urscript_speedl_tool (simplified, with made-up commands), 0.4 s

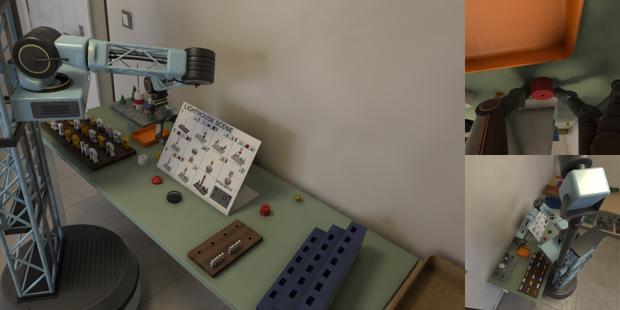R -194 922 1520, 35 85 -38, 81 -7 59, 41, tips 0 -33 176, 30 124 157, 0 31 178, -30 125 157. Base. Camera 951, 4 54 84, 100 -8 0

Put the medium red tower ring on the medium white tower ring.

speedl(in_tool([-0.021, 0.003, -0.107, 0.18, 0.00, 0.33]), a=5)
rq_move(215)
set_thumb([0.000, 0.017, -0.003])
set_index([0.000, -0.026, 0.021])
set_middle([0.000, -0.026, -0.007])
set_ring([0.000, -0.028, 0.022])
set_base([0.000, 0.000, 0.000])
